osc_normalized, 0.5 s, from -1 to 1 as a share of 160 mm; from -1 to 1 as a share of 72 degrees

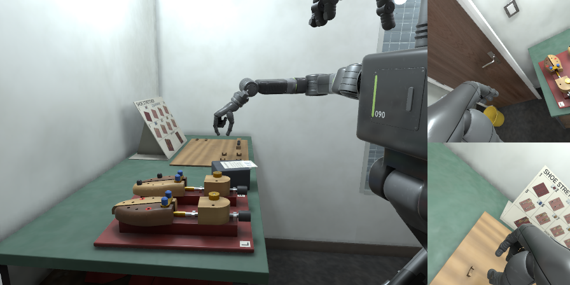R 395 -566 137, 1 1 -100, 97 -24 1, 13, tips 15 27 124, 15 67 125, 6 43 74, -10 40 66, -21 39 59. L 356 223 445, 0 0 -100, -100 -10 0, 96, tips 15 12 123, 21 -106 124, 4 -106 125, -13 -107 122, -28 -104 102. Base. Camera 617 613 361, -15 -96 -22, -99 15 0

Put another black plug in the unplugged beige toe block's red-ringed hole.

[-0.333, -0.660, -0.056, 0.002, 0.004, -0.081, 0.73, 0.000, 0.000, 0.000, 0.000, 0.000, 0.000, 0.000, 0.000, 0.000, 0.000, 0.000, 0.000, 0.000, 0.000, 0.000, -0.002, -0.001, 0.001, 0.000, 0.000, 0.000, -1.00, 0.000, 0.000, 0.000, 0.000, 0.000, 0.000, 0.000, 0.000, 0.000, 0.000, 0.000, 0.000, 0.000, 0.000, 0.000, 0.000, 0.000, 0.000]
